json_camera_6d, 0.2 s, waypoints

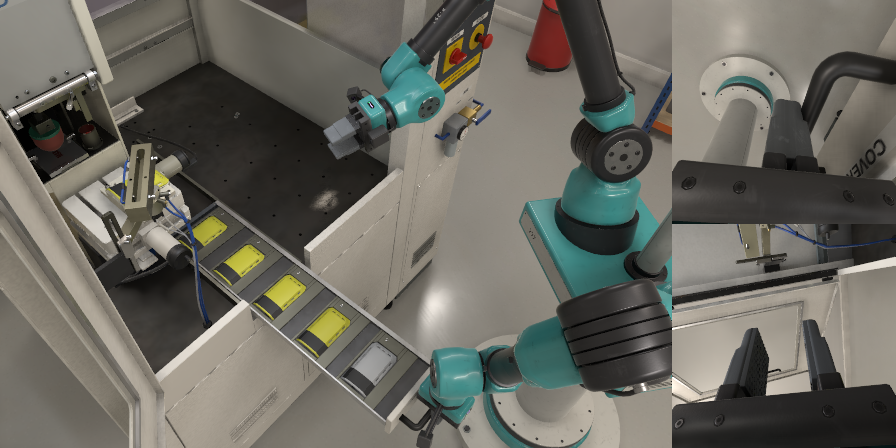R -1 -157 1056, -87 49 -8, 18 46 87, 33. L 210 383 1108, 1 65 76, -75 -50 43, 0. Camera 1098, 0 -64 -77
{"right": {"position": [-0.001, -0.157, 1.056], "rotation": [-0.467, -0.736, 0.490, 0.180, 0.463, 0.868], "gripper": 0.033}, "left": {"position": [0.210, 0.383, 1.108], "rotation": [-0.661, 0.576, -0.481, -0.750, -0.499, 0.434], "gripper": 0.000}}

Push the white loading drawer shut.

{"right": {"position": [-0.001, -0.157, 1.056], "rotation": [-0.467, -0.736, 0.490, 0.180, 0.463, 0.868], "gripper": 0.033}, "left": {"position": [0.206, 0.381, 1.110], "rotation": [-0.663, 0.574, -0.480, -0.748, -0.503, 0.432], "gripper": 0.000}}
